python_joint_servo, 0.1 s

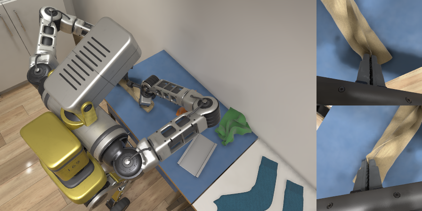R joints 103 16 -117 109 -87 48 -42, 366 30 854, 3 27 -96, 74 65 20, 3. L joints 100 55 -116 109 -78 59 -95, 410 193 851, -2 -28 -96, -61 76 -21, 2. Torso joints 370. Base. Camera -84 -361 1789, 45 28 -85, 67 -73 11
right.servo_j([1.793, 0.279, -2.041, 1.902, -1.517, 0.842, -0.740])
right.gripper.move(0.003)
left.servo_j([1.739, 0.957, -2.028, 1.901, -1.365, 1.035, -1.654])
left.gripper.move(0.002)
torso.move(0.370)
base.move(0.000, 0.000, 0.000)

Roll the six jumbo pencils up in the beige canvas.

right.servo_j([1.785, 0.285, -2.040, 1.908, -1.527, 0.842, -0.840])
right.gripper.move(0.006)
left.servo_j([1.729, 0.963, -2.019, 1.903, -1.375, 1.042, -1.762])
left.gripper.move(0.000)
